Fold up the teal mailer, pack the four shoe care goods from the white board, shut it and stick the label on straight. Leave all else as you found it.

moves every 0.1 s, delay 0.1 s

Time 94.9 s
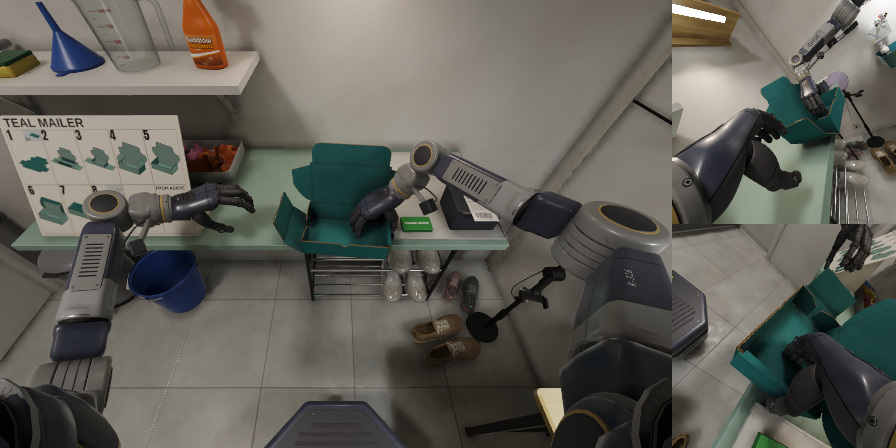C549 R526639358509600501400509495068t515506624i521589625m504588625r488589621l473590609e592576300 L443619353557579523427562470062t515492624i521415625m504415625r488414622l472410609e402618265 E500549

Rt500500501 L525517508501505497500t500490499i500504499m500502499r500505500l499506500
L528501504501504497500t500499500i500503500m500503500r500503500
L529489501500503498500t500497500l500504500
L529485499500503500500t500495500i500503500m500502500
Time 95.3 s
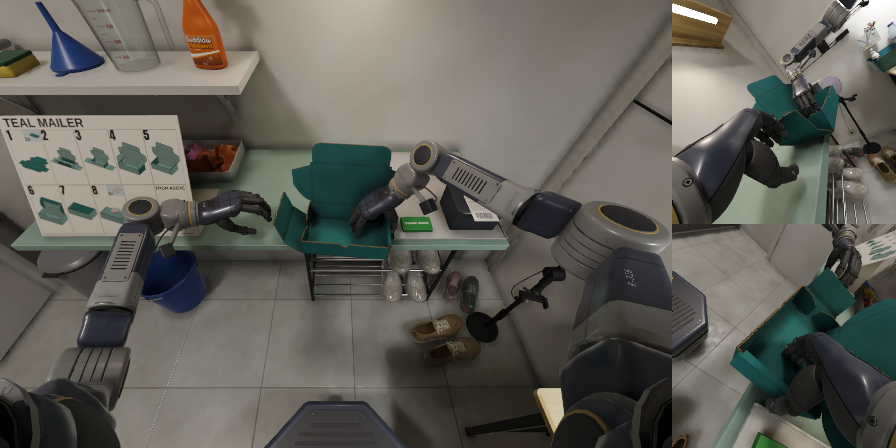C549 R526639358508600501400508495068t515505624i521588626m504589625r488589621l473590609e592576300 L453628356562576520428565477042t515480624i521424625m504423625r488425622l472422609e405619269 E500549

L528487497500503501500t501479496i500510498m500505499
Rt500504500m500501500r500495500l500496500 L528491495500502501500t503468490i499516496m500508497e502499504
Rt500509500i500497500m500498500 L528494496500502502500t500504501i500498501m500500501
Rt500513500i500494500m500496500 L527496497499503505500i500492502m500497501
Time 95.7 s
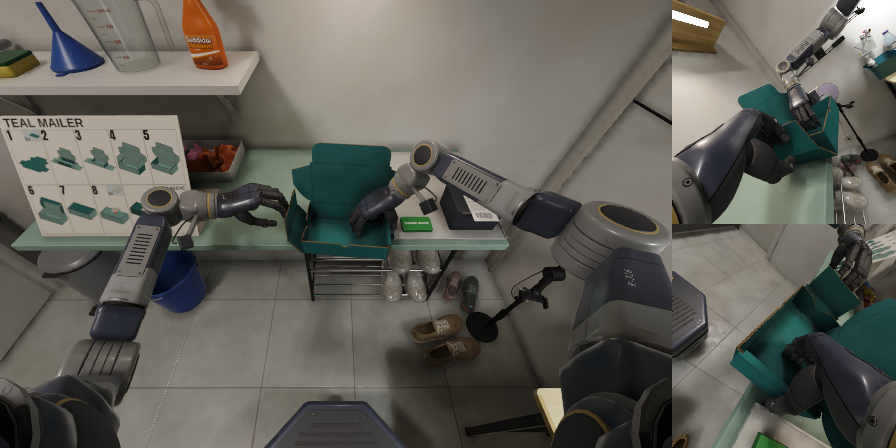C549 R526639358508600501400508495069t515505624i521588626m504589625r488589621l473590609e592576300 L464623356562577517426564479025t516469623i521432624m504428625r488426622l472424609e407619271 E500549

Rt500510500i500495500m500497500 L527498498498505507500m500494502
Rt500506500i500497500m500498500 L524500500498507510500t499509501i500494500m500498500
Rt500504500i500498500 L520501501498508513500i500496500
Rt500502500i500498500m500501500 L516505501498508515500
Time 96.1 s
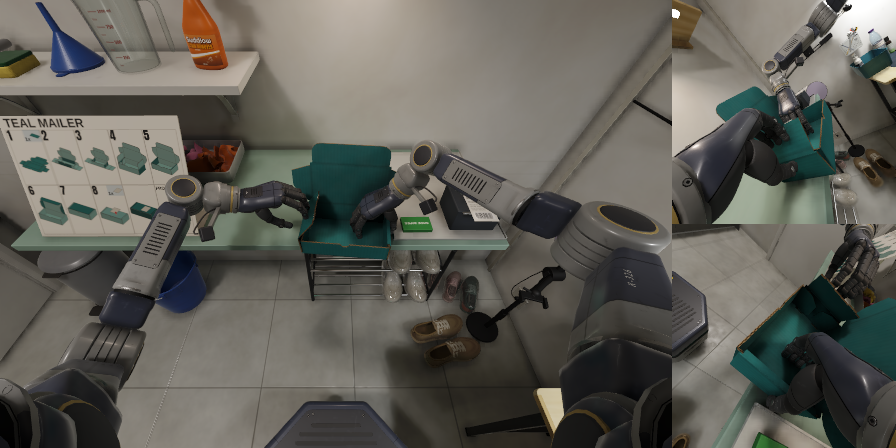C549 R526639358508600501400508495065t515508624i521588625m504587625r488584621l473586609e592577300 L476622354556582512420557483035t515477625i521429625m504427625r488426622l472424609e408615277 E500549

Rt500501500i500499500 L514509501498508516500i500497501
Rt500501500 L512512501498508516500e503477525
Rt500500501 L510513501499509516500i501498501
Ri500500501 L506515502500509516500
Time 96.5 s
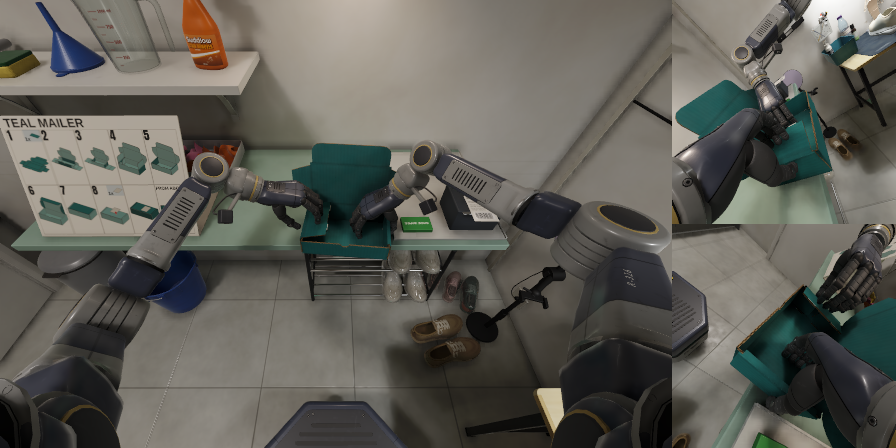C549 R526639358508600501400509495066t515507624i521589625m504587625r488584621l473586609e592577300 L482626355534594502406534494038t515479624i521426626m504426625r488426622l472424609e409606288 E500549

Rm500502501 L502517503500508516500i500502500m500500501
Rt500501500 L499519505500508516500
Rt500505499i500498500m500500501 L497520506501509516500
Rt500511499i500495500m500498500 L497516505501508512500
